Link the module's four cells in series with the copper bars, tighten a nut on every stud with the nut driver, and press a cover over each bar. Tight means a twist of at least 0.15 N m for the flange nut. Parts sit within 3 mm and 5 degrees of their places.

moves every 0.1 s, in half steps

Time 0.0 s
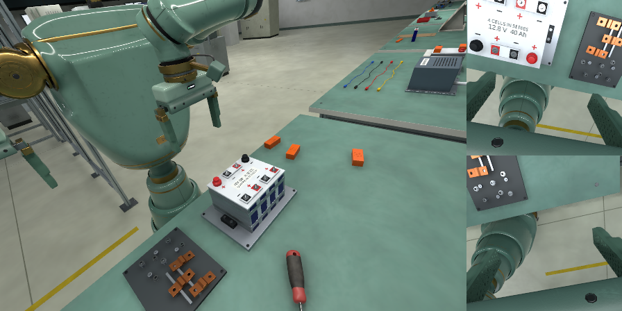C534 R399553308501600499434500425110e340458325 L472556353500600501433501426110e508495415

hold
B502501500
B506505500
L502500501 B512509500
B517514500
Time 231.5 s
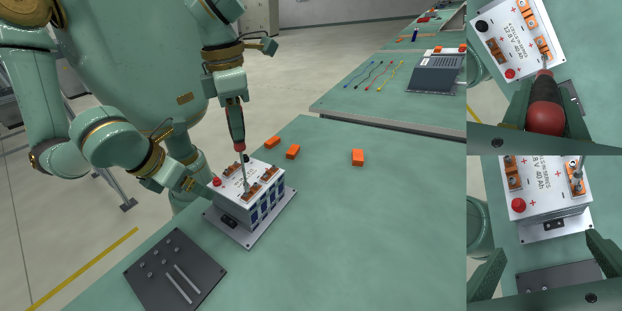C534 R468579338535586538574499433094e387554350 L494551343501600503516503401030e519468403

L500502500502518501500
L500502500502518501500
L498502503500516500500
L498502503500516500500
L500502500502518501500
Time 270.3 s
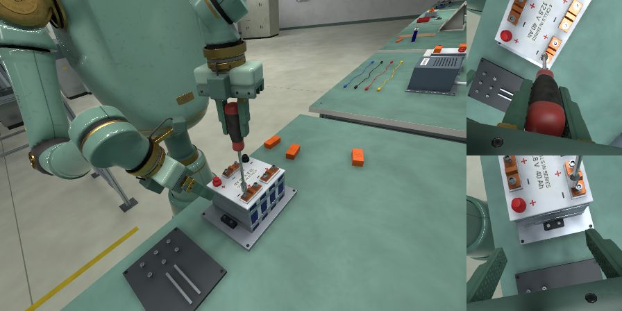C534 R468579338535586538574499433094e387554350 L494551344497600502590504456030e521469404

L496498502
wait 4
L499500502
L500502500
L500504500
hold
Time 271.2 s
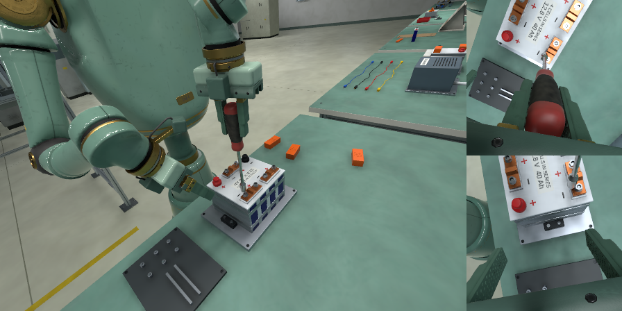C534 R468579338535586538574499433094e387554350 L493551344497600502590504456030e521469404

L503504500500496500500
L503504500500490500500
L503504500500484500500
L498504499500480497500
L498504499500480497500
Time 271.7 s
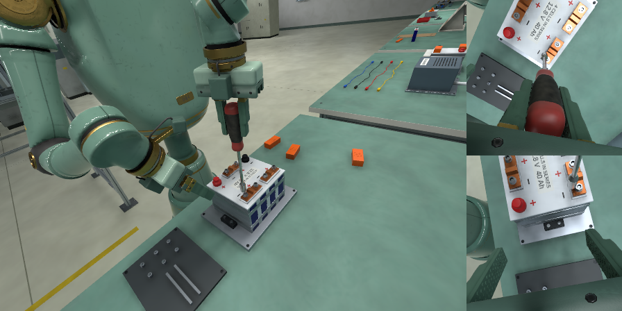C534 R468579338535586538574499433094e387554350 L493551344496600502594504465030e521469404

L502504501498480499500
L503504500500480500500
L503502500500480500500
L499504502500480497500
L499504502500480497500
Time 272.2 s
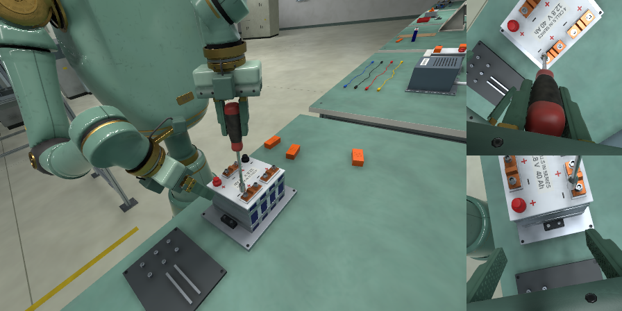C534 R468579338535586538574499433094e387554350 L493551344496600501598504482030e522469404

L500502500500480497500
L503502500500480500500
L500500500500508500500
hold
hold
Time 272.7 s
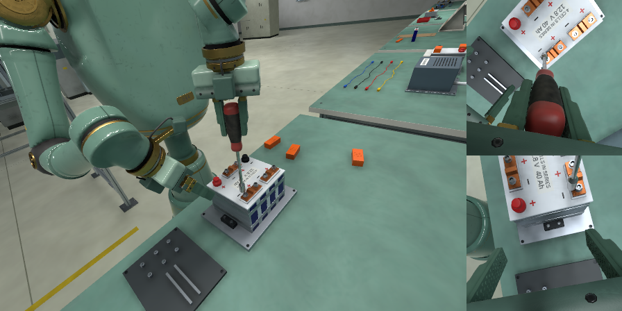C534 R468579338535586538574499433094e387554350 L493551344496600501599504486030e522469404

hold
hold
L500494500
L500490500500496500500
L500492500500482500500
